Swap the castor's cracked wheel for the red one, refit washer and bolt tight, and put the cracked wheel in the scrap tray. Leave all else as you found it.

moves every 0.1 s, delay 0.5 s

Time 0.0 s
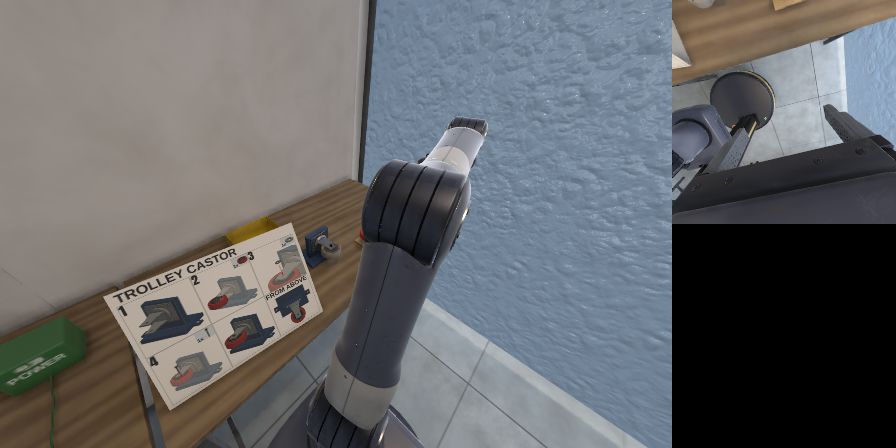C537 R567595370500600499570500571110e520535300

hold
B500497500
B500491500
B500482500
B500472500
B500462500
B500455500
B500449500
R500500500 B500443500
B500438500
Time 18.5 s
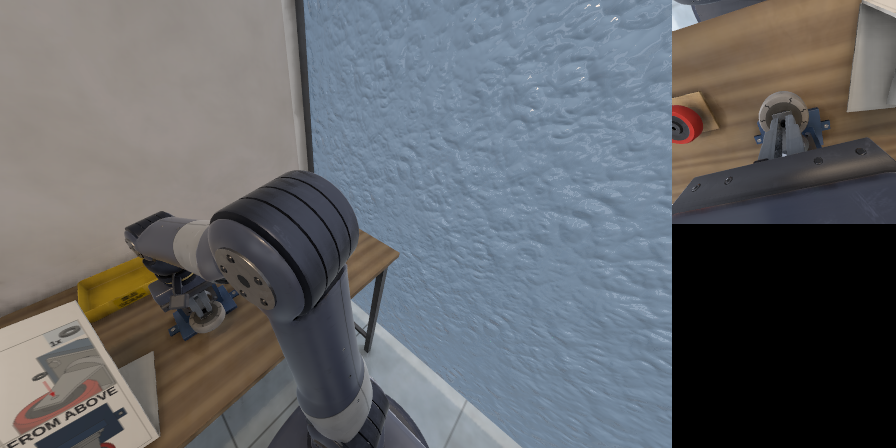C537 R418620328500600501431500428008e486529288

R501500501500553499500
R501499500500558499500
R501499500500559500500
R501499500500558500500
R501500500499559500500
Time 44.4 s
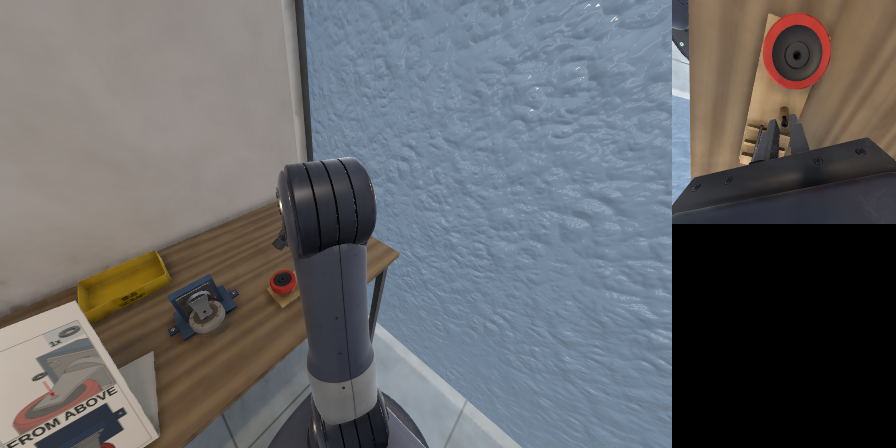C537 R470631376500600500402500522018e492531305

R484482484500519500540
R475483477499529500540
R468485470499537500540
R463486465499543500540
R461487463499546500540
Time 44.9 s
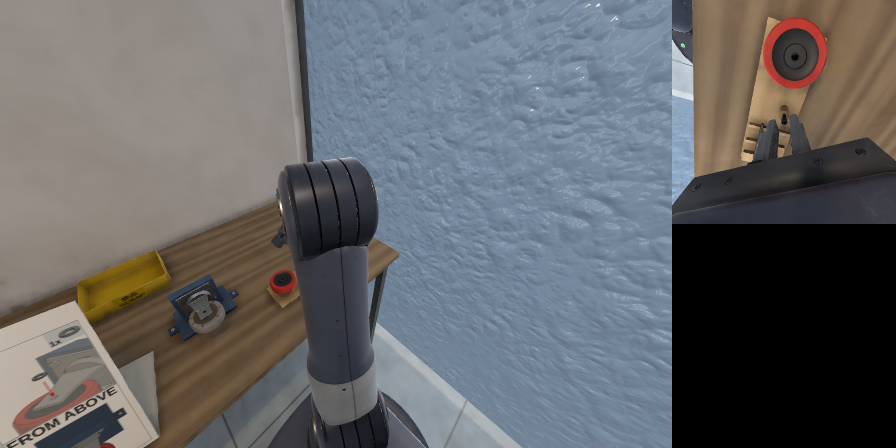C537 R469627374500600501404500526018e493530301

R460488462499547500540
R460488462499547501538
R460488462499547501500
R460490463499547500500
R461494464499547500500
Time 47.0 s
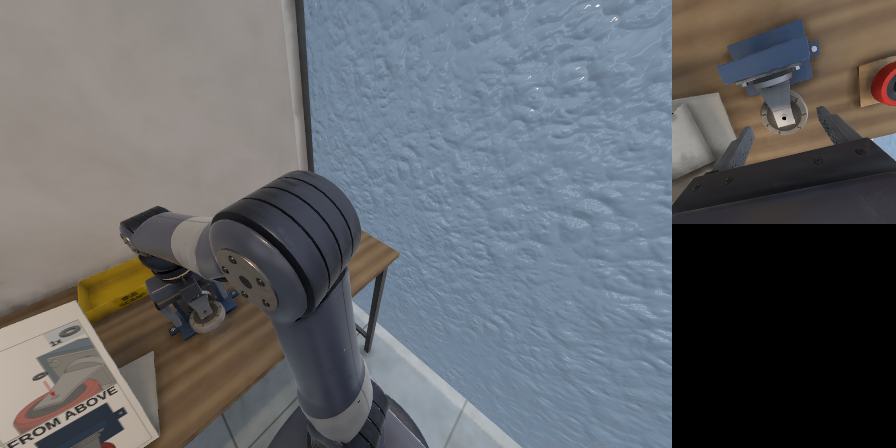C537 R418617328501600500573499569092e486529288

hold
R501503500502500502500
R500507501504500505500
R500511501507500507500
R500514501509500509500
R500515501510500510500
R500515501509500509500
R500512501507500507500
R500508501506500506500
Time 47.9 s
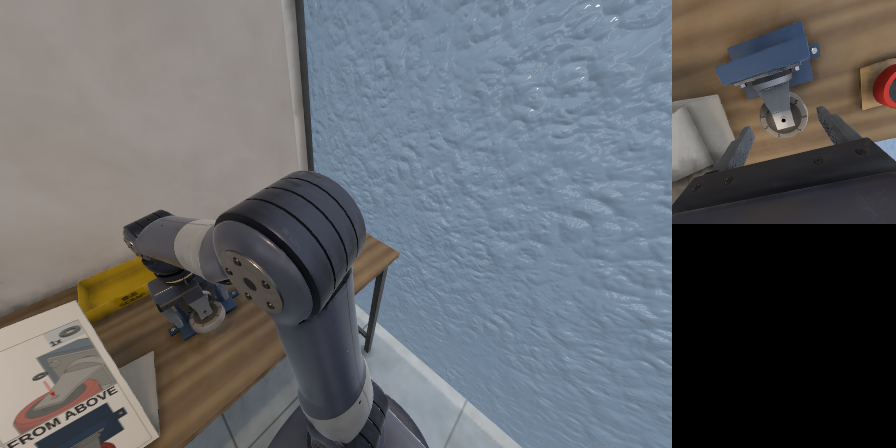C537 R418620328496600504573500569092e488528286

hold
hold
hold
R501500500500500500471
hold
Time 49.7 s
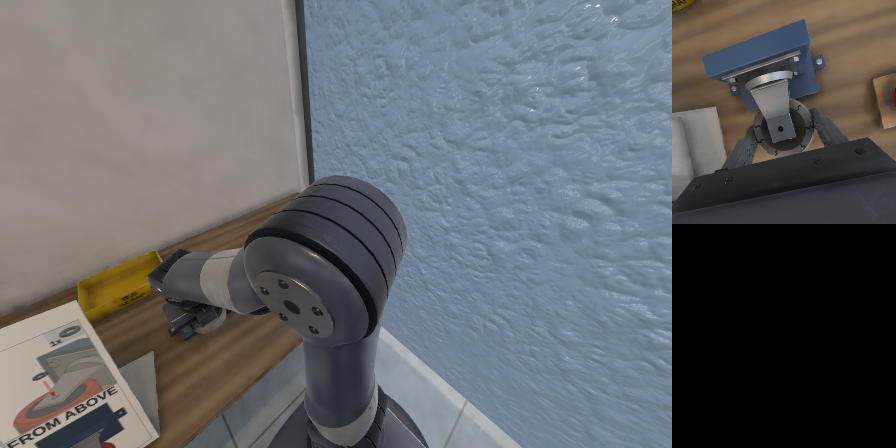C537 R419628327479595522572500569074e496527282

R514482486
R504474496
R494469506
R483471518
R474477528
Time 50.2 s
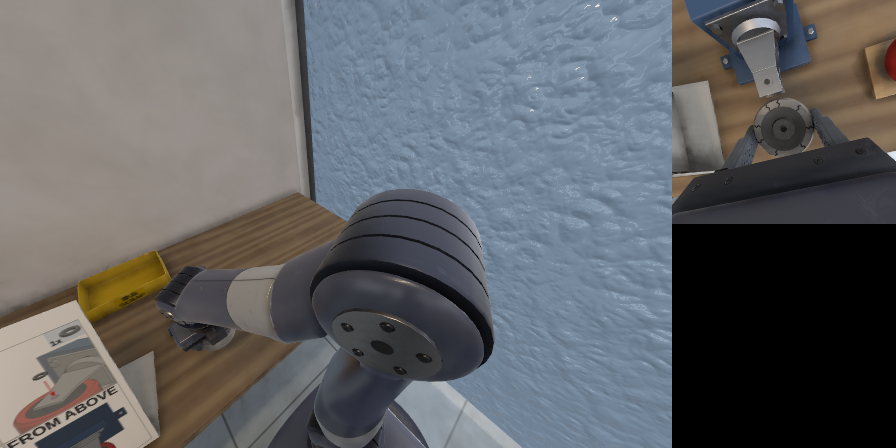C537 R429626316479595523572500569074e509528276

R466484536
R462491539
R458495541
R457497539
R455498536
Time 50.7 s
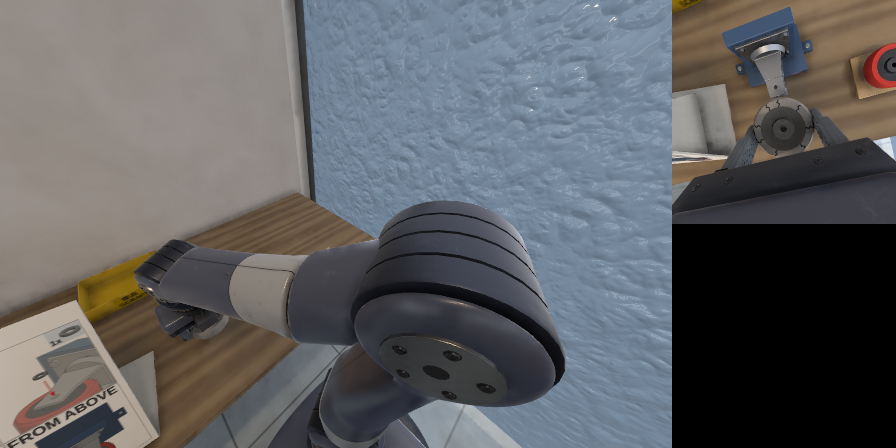C537 R423612322479595522572500569074e508528276

R453499532
R451503528
R449506525
R450511521
R449515518
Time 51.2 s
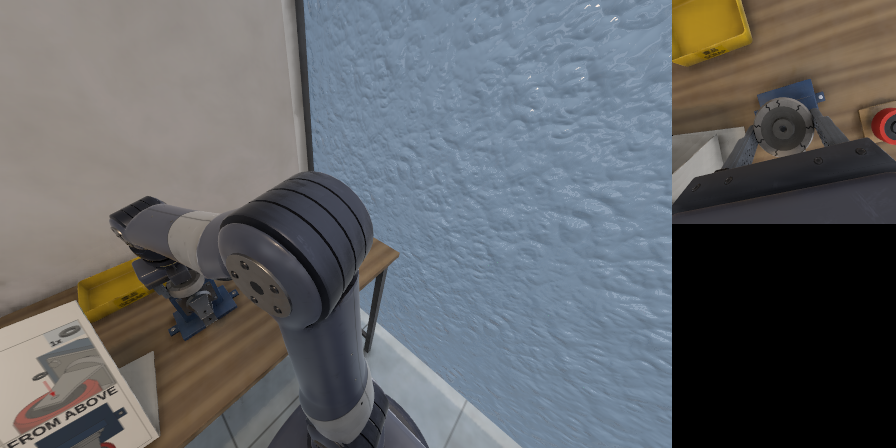C537 R401609343480595522573500569074e483529289

R449518516
R449519513
R450519510
R452518509
R462516507
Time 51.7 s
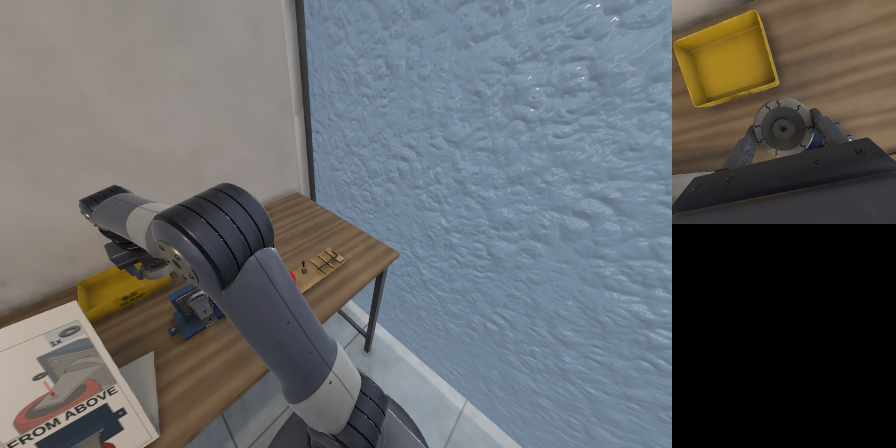C537 R373614357480595522573500569074e458542303

R473513504500499501500
R485509501
R494506501
hold
hold
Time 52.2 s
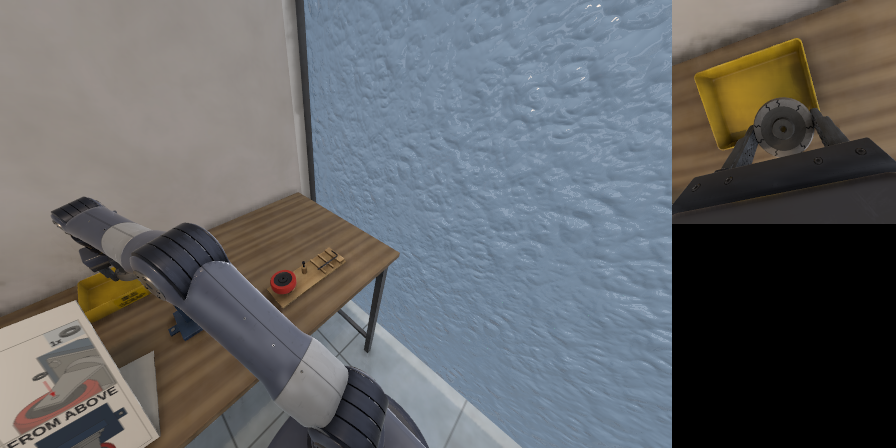C537 R347625363480595522573500569074e435564312

R501498500
hold
R501500500
R502503503
R502508506
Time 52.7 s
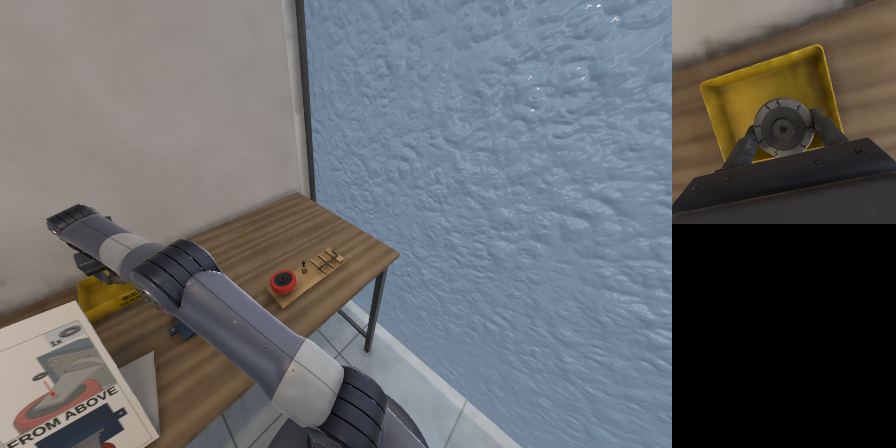C537 R343629364479595522572500569074e431570313

R502516507
R502524505
R502523502
R501517500
R501510499
R501505499
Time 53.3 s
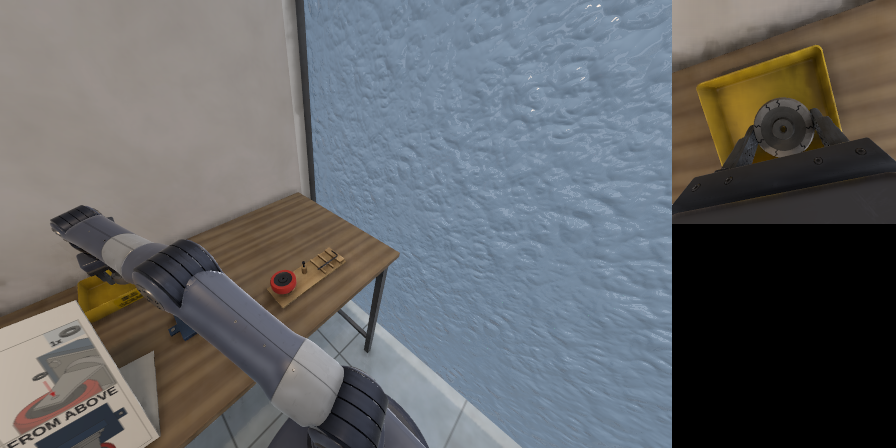C537 R343632366479595522572500569074e431572314

hold
R501499500
hold
hold
hold
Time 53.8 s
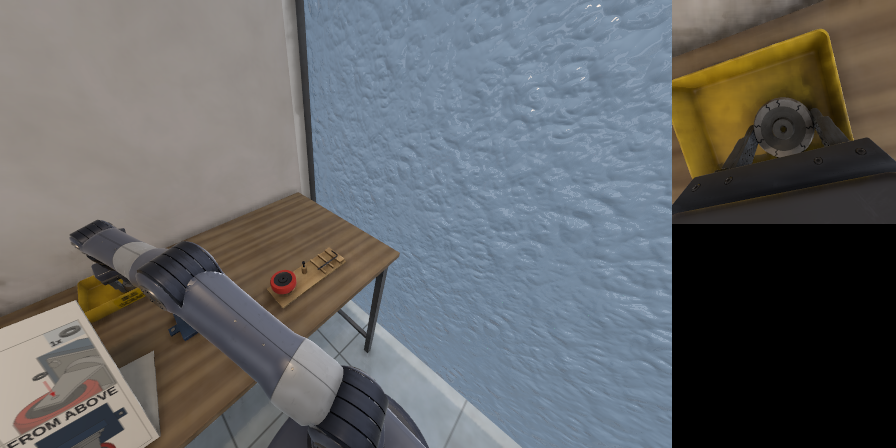C537 R343642366479595522572500569074e430573315

hold
R502498500
hold
hold
R501498499
hold
R501499500500500500515
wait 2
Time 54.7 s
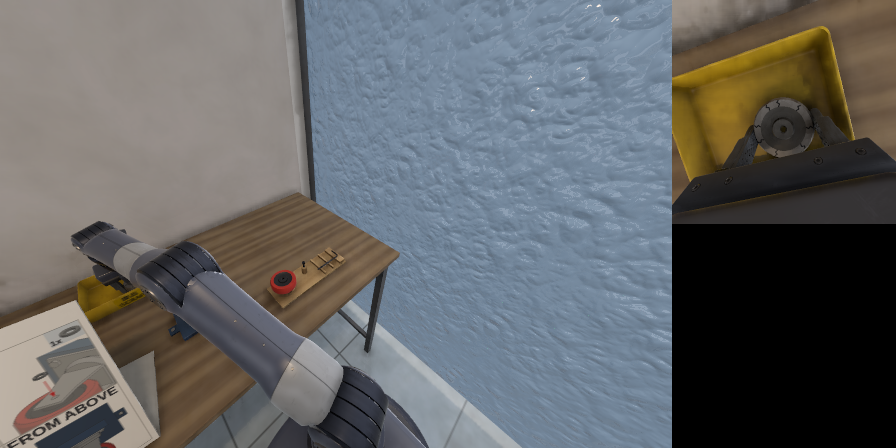C537 R343642366479595522572500569074e430573315

hold
R501497500
R501490500
R502481500
R506473499
R513468499
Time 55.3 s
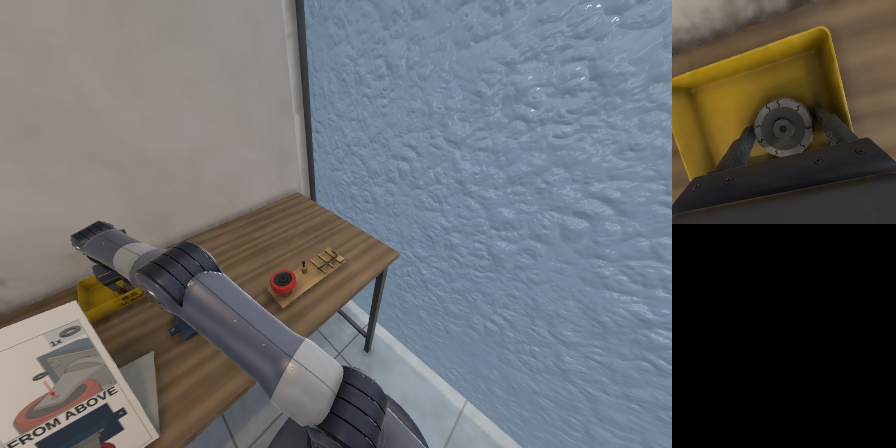C537 R343642366479595522572500569089e430573315

R525468499499500499500
R536471498498500498500
R547475498497500497500
R556478497497500497500
R560480497496500496500
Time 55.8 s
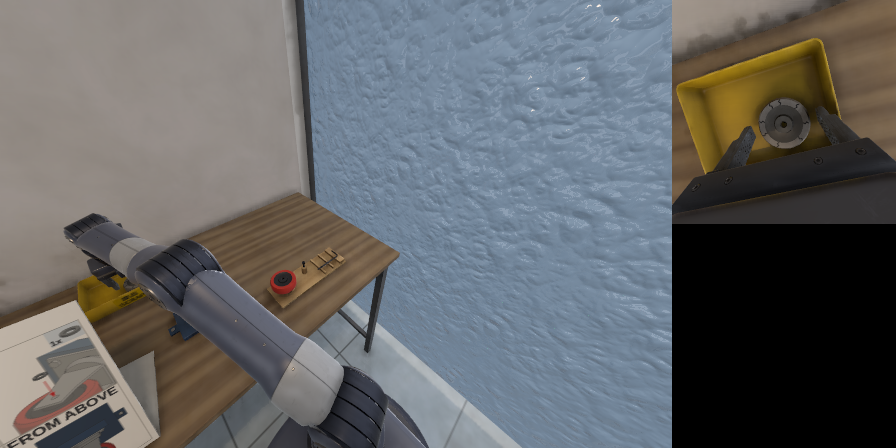C538 R352638361479595522572500569089e441573310

R560482497496500496500
R560483497496501496500
R560484497497501496500
R561488497497500496500
R561492497496500496500
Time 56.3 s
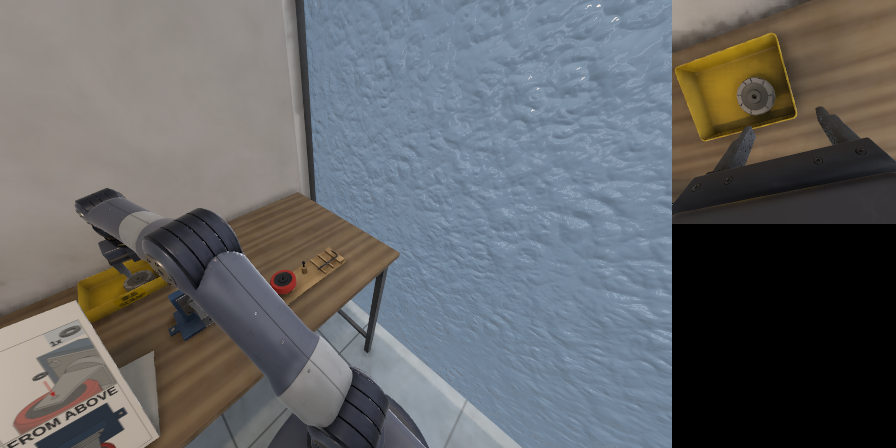C537 R368619365483597518572500569089e452548310

R561496497496500496500
R561500497496500496500
R561505497496500496500
R560510497497500496500
R559515498497500496500
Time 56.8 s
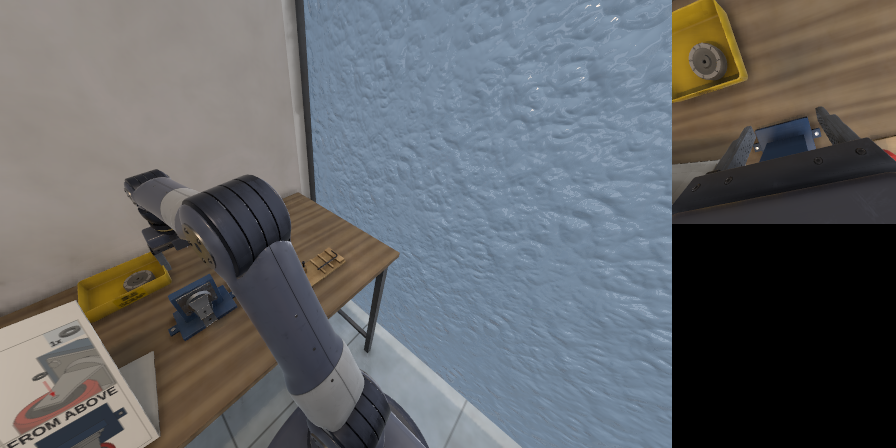C537 R401611363489599511572500569089e473534302

R557519498497500496500
R550521498497500496500
R541520498498500497500
R529517499498501498500
R517512500
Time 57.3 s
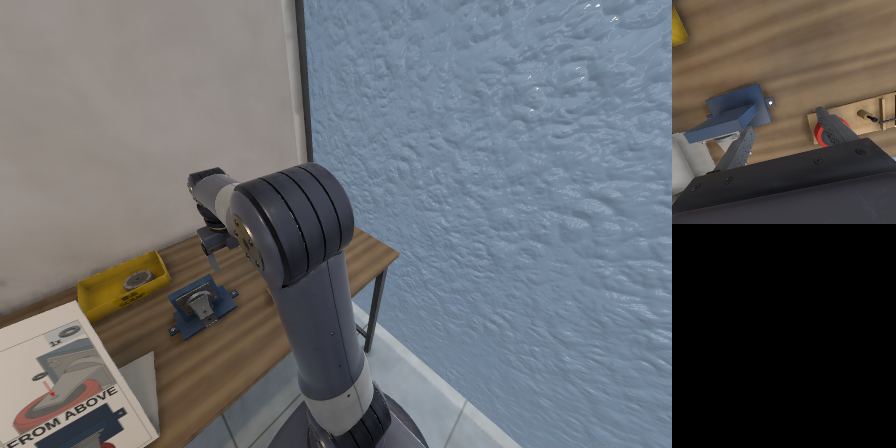C537 R434614360495600505572500569089e489529294

R508506500
R502501500
hold
hold
hold
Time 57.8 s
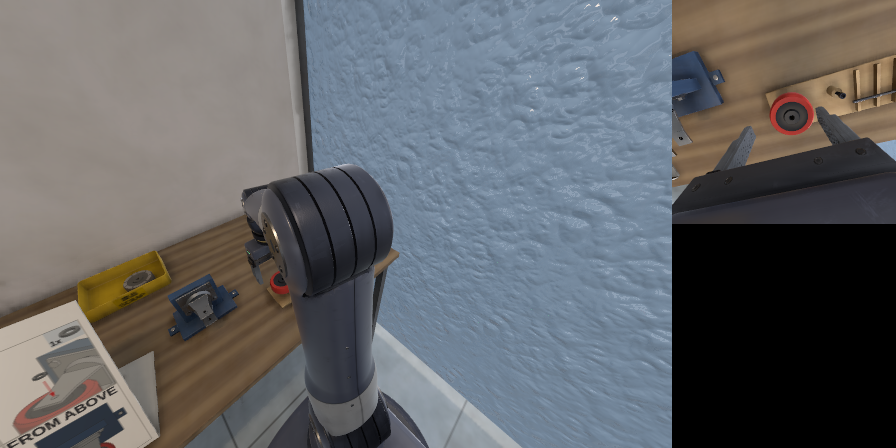C537 R455624359499600500573501568089e493528292

hold
R500501501
hold
R500500500
hold
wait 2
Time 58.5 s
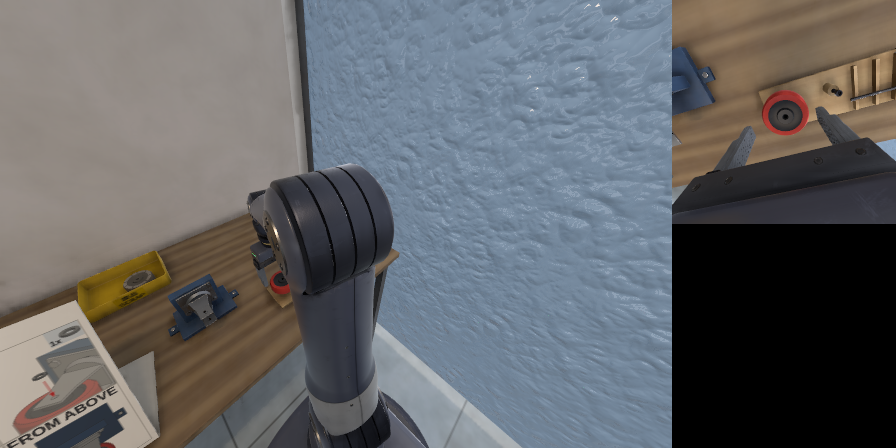C537 R457625359500600500573500568089e493528293

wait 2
R500501500500503500500
R500502500500506500500
R501503500500510500500
R501505500500514500500
R501506500500516500500
R501505500500515500500
R501506500499514500500
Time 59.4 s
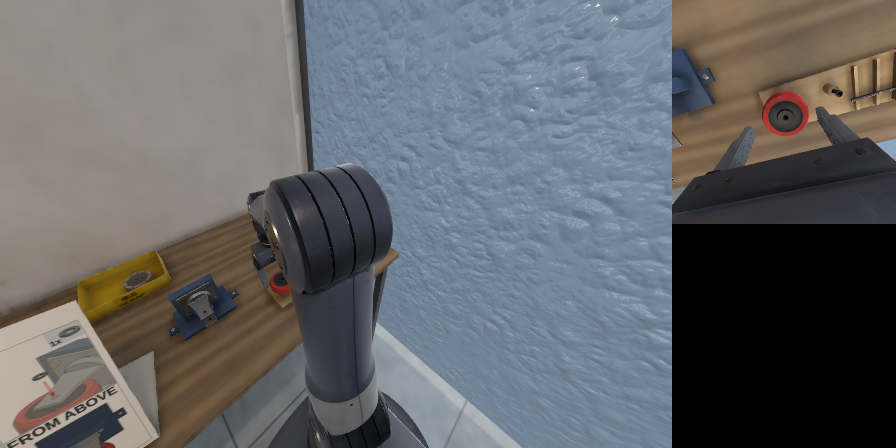C537 R456625359500600500575500566089e493529293

R501509500499513500500
R501512500500510500500
R501514500501506500500
R501513500500503500500
R500510500
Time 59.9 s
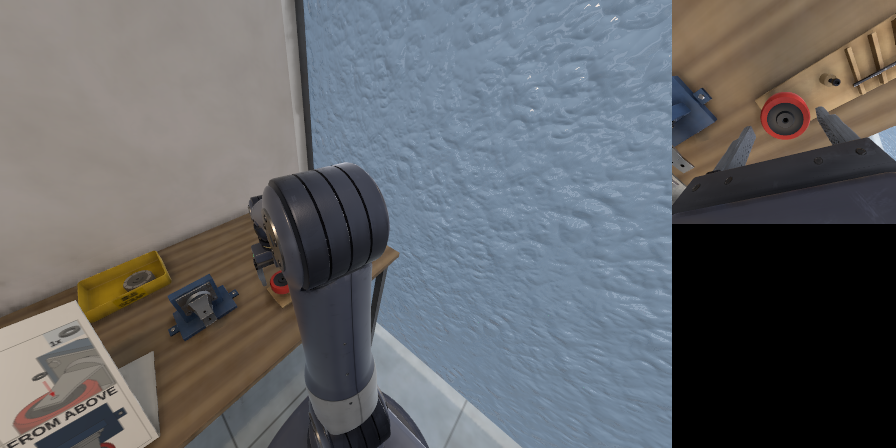C537 R457628359500600500590500544089e492529294

R500505500
hold
hold
R500500500500500500474
hold
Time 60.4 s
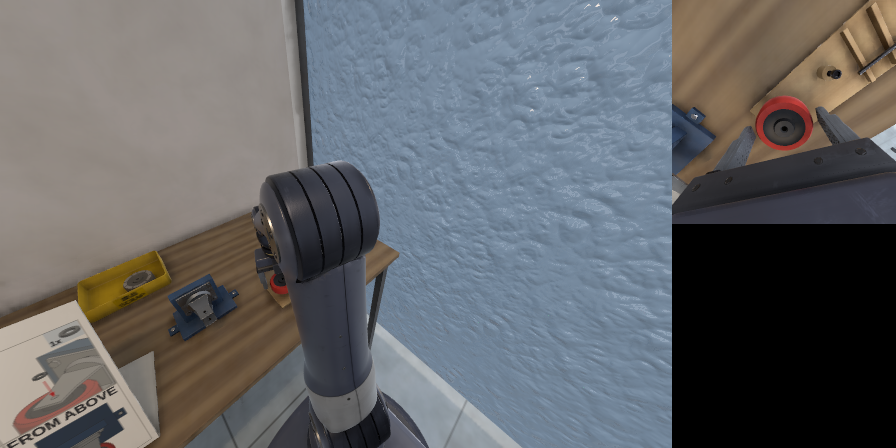C537 R457635359500600499595500532089e490530298

hold
hold
hold
hold
R500495499
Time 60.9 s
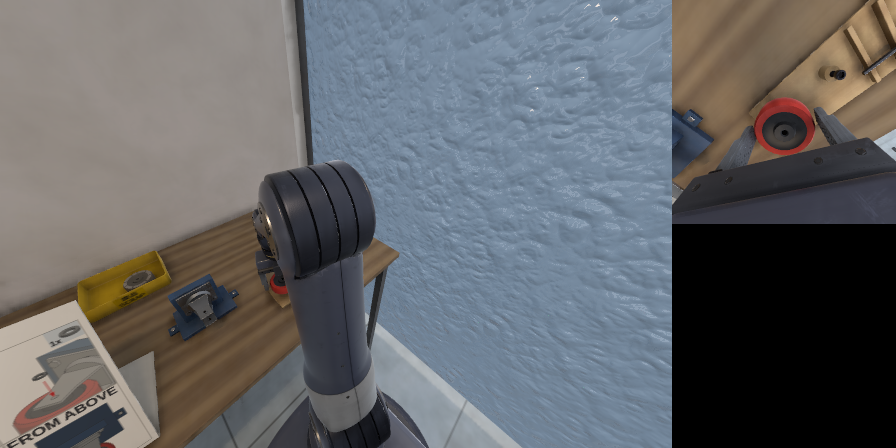C537 R457636359500600499595500532076e490530298

R499489497500499500500
R496487491500497500500
R493487484500494500500
R488489474500491500500
R484492466500489500500
R481495461500488500500
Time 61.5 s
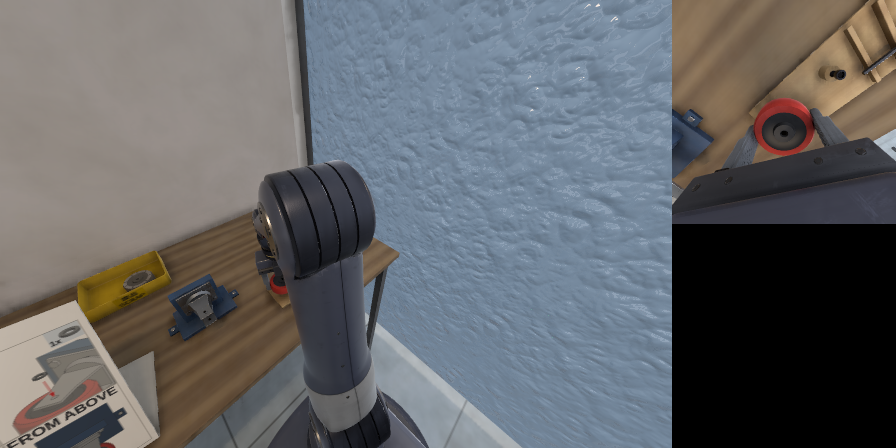C537 R457635359500600499595500532074e491529296

R480497459499487500500
R479498458499486501500
R479499458499487501500
R477499462500489500500
R477499468499491500500
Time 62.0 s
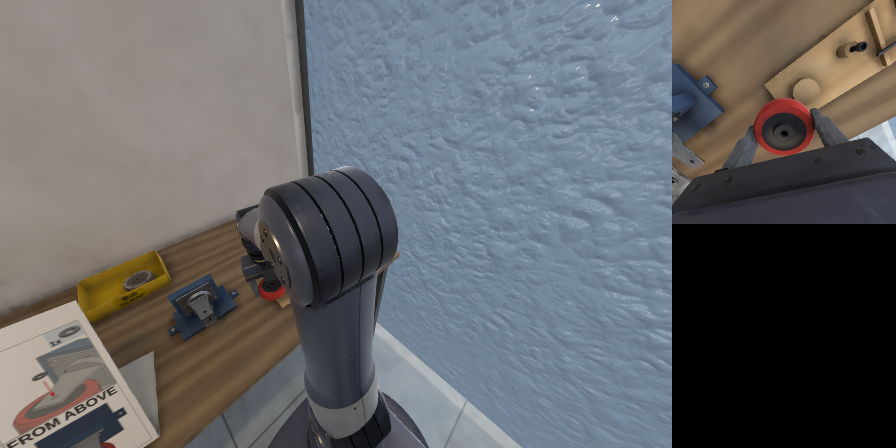C537 R450629346500600500589499546074e495528286

R477499475499494501500
R478499482499497501500
R482499488
R487500493
R493499497
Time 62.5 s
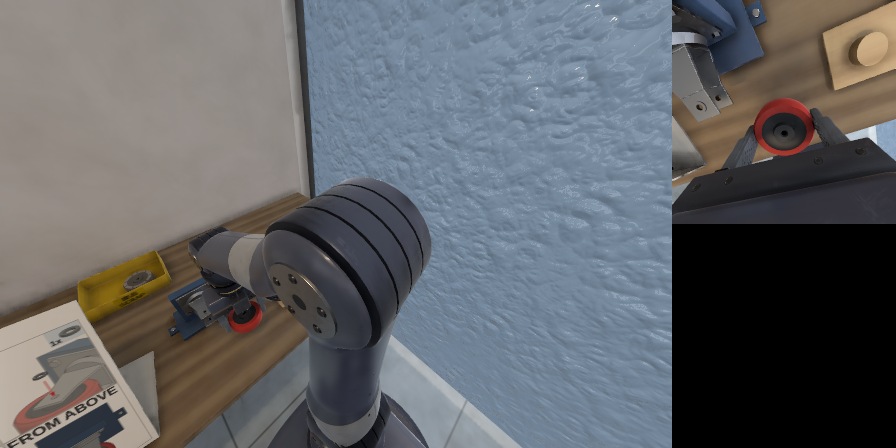C537 R438628325501600501576499565074e497527282

hold
hold
hold
hold
R499500503
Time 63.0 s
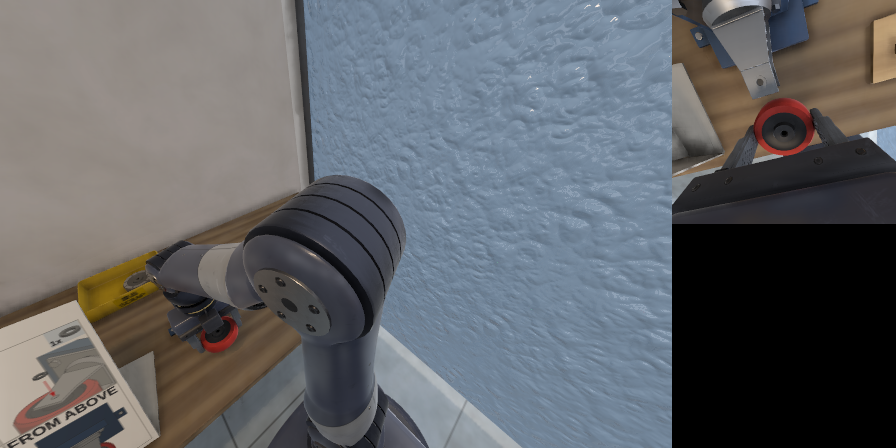C537 R428628317500600500573500569074e493528283

R496500505
R493499508
R491499511
R489499512
R489499512
R490500511
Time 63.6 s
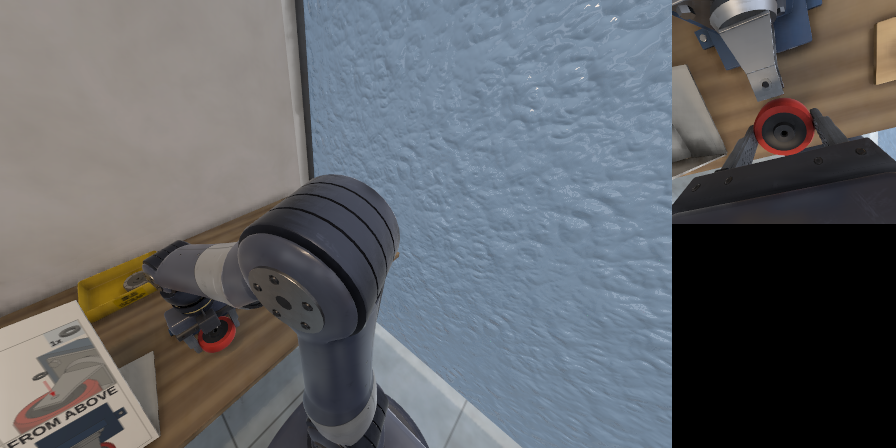C537 R427628318500600499573500569074e492528284

R491500510
R492499510
R493499509
R494499506
R496499504
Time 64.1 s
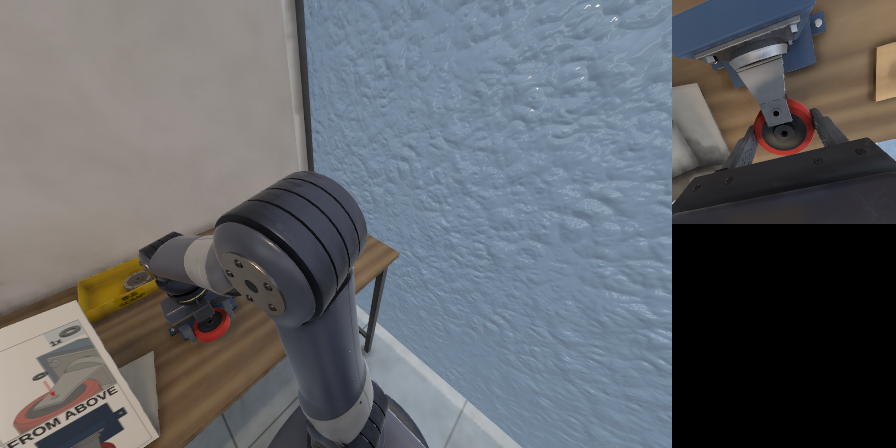C537 R421628324500600499573500569074e486529288

hold
hold
hold
hold
hold
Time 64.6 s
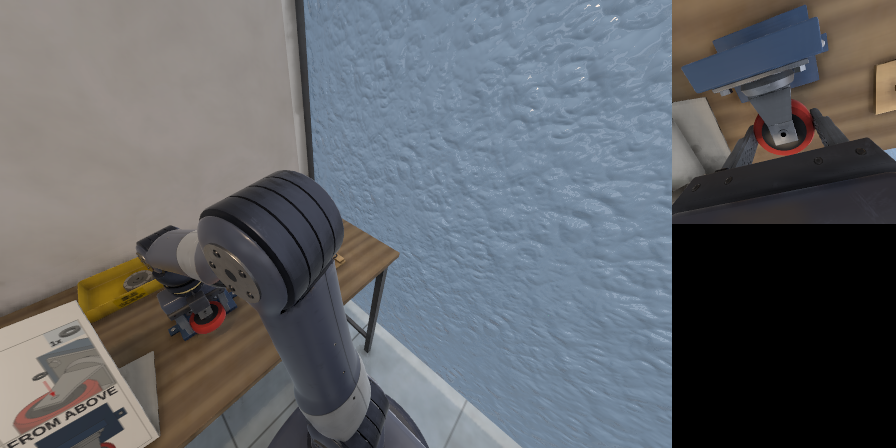C537 R418628328500600499573500569074e482530290

R501500500
hold
hold
R501499500
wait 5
R500500500500500500514
R501500500500500500512
R501499500
hold
R500496500
R501491500
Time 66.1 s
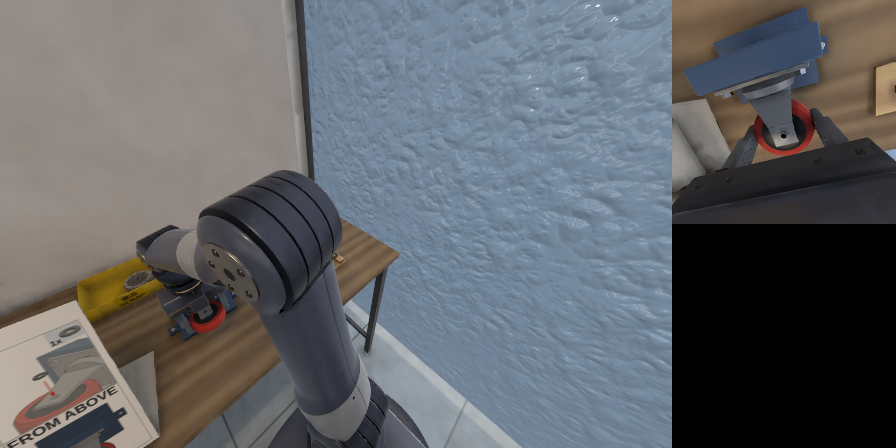C537 R418628328500600499573500569074e482530290

R502483500500499500500
R503477502500497500500
R508476507500491500500
R515478514500483500500
R524485522501473500460
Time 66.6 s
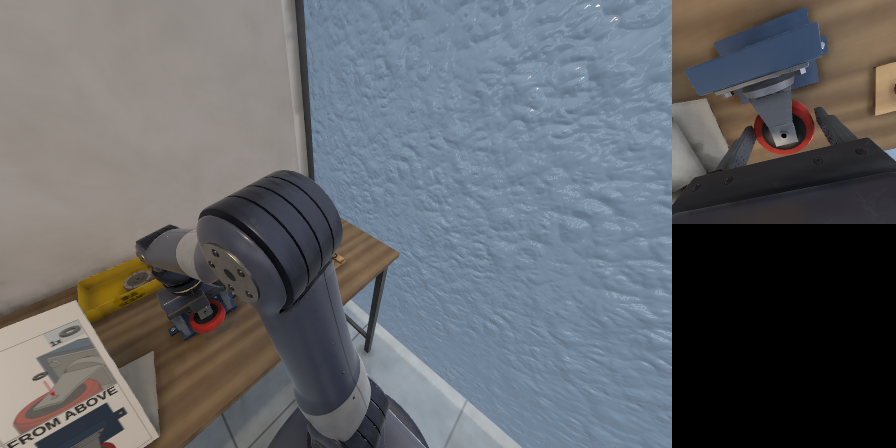C537 R417627328500600500573500569086e483530290

R534494530501461500460
R539501535500455500460
R541505539500452500460
R543508539501450500460
R542509538501451500500
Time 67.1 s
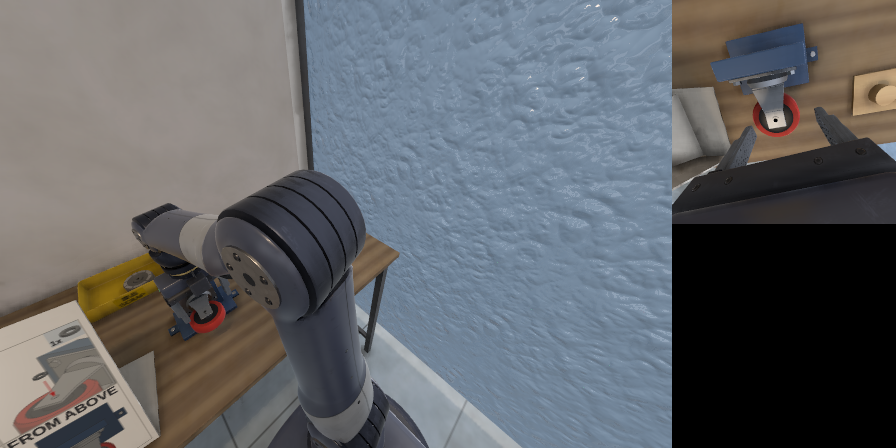C537 R422616333500600500558500582086e489528287

R543509539502450500500
R541509539502451500500
R541510537501452499500
R537511534501457499500
R531510529501463500500
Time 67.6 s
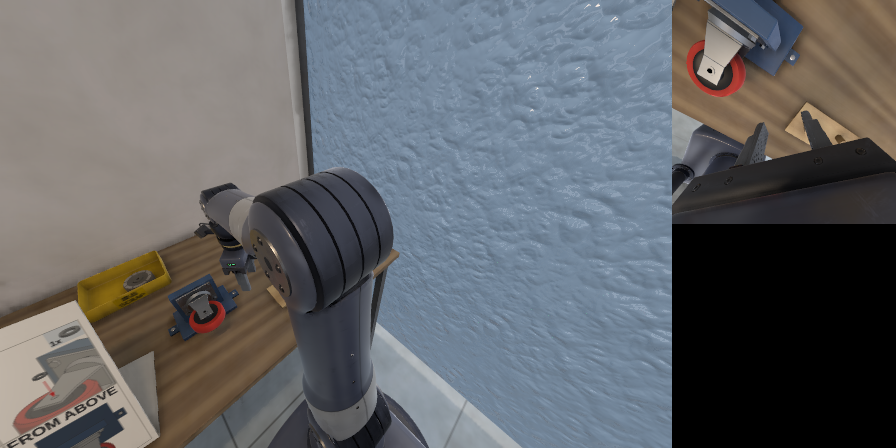C537 R444618352500600499474501596041e493528290

R521509520501474500500
R512507511501485499500
R505503505501493499500
hold
hold
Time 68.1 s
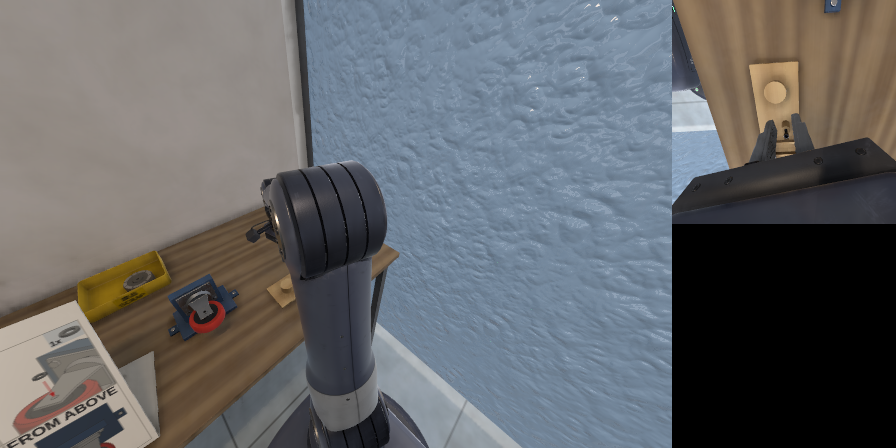C537 R466623371500600499409500542023e493530300

hold
hold
hold
hold
hold
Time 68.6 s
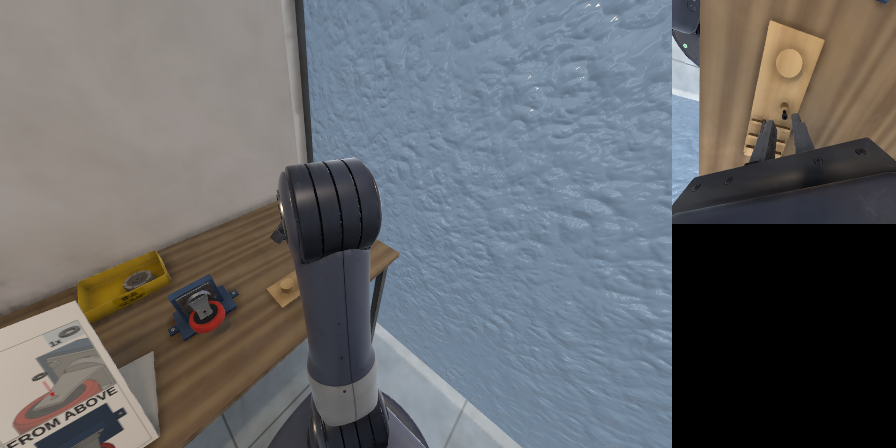C537 R470625376500600500403500523023e493530302

R501503500500500500493
R501507500
R500511500
R500512500
R500510500
R500507500
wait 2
R501500500500500500483
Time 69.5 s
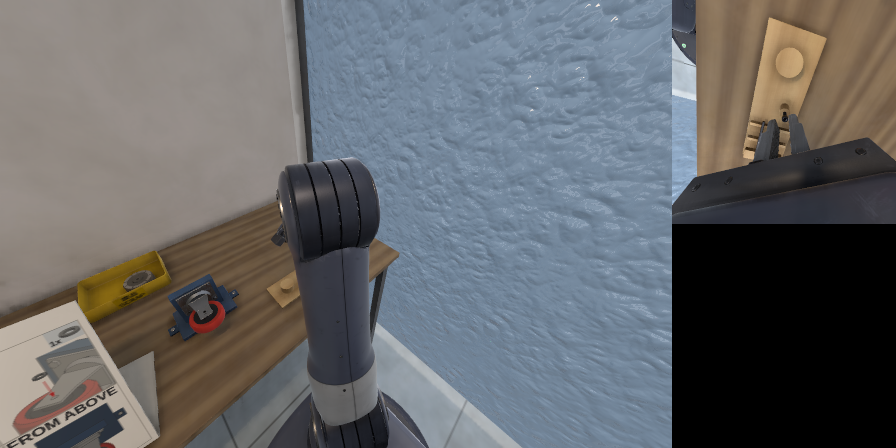C537 R470629376500600500403500523016e493531304

hold
hold
hold
hold
hold
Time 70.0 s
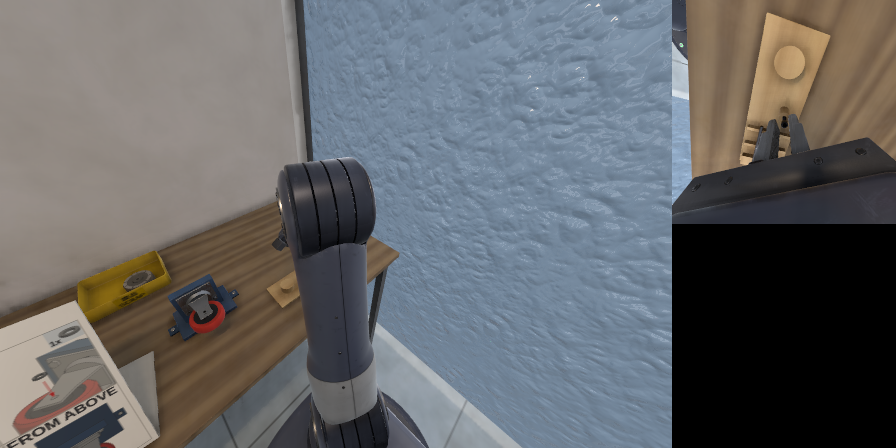C537 R470631376500600500403500523016e492531305

R500494500
R500489499
R500483499
R500478500
R499476499
R496476496500498500500
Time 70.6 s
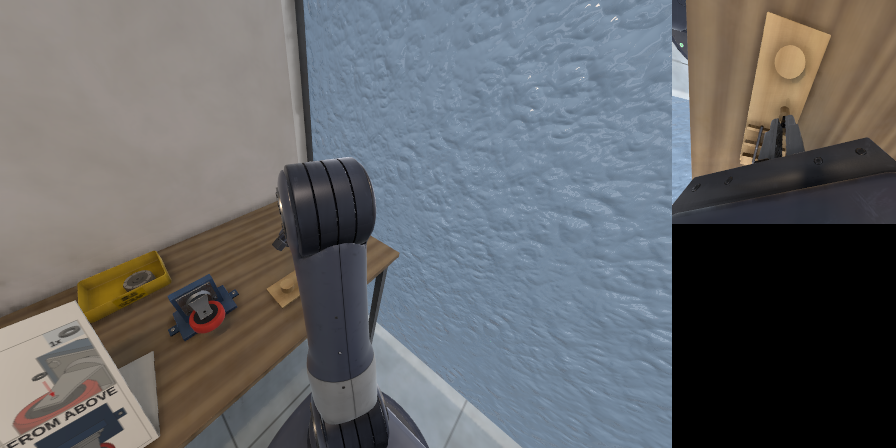C537 R471631376500600500403500523008e492531305

R490478489500495500500
R482481483500491500500
R474485476500487501500
R467488470499484501500
R464489465499482500500
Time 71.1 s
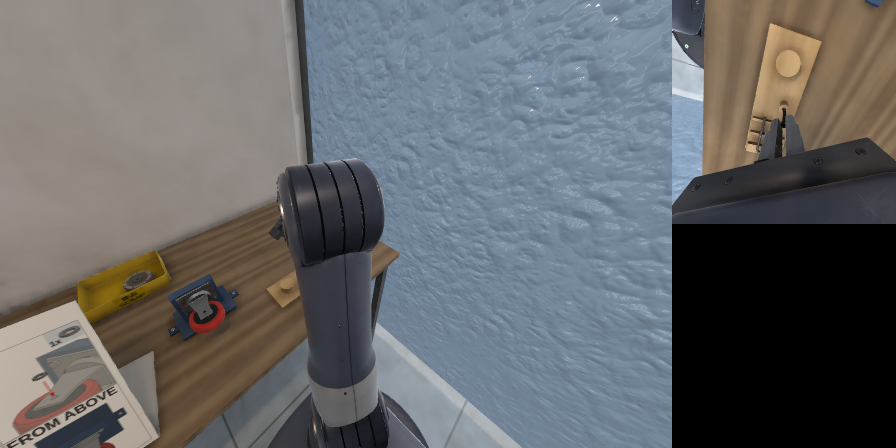C537 R470619375500600500402500522008e494530300

R463490464500481500500
R463490464500480501500
R462490465499481501500
R462490465499481500500
R463490465499481500500
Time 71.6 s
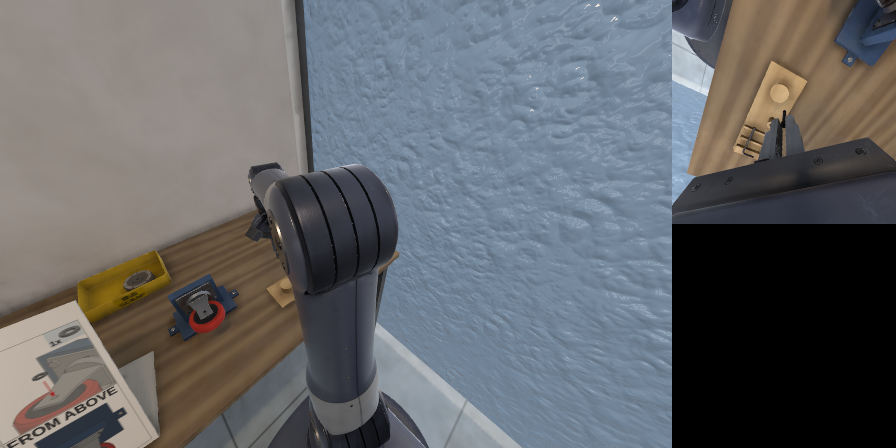C537 R454611361500600500400500497008e494528290

R463491466499482501500
R464493467499482501500
R470497472500485501500
R476501478500488501500
R485504486499492500500
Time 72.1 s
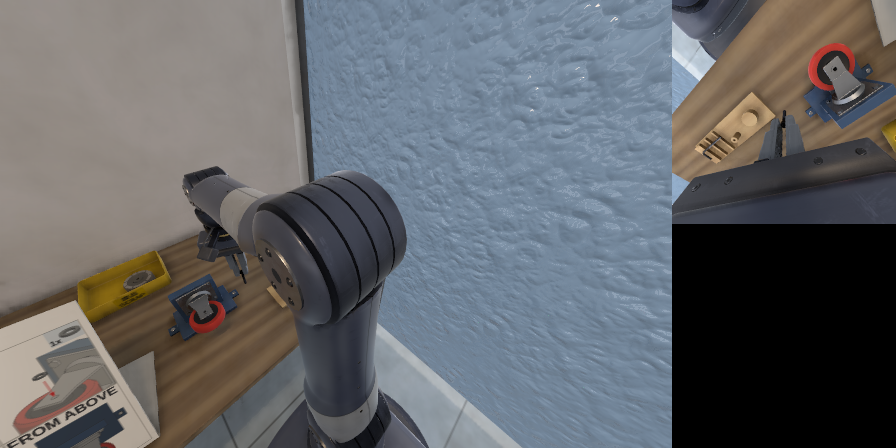C537 R433606342501600500408501461008e493528286

R492505493499496500500
R497503498
hold
hold
hold
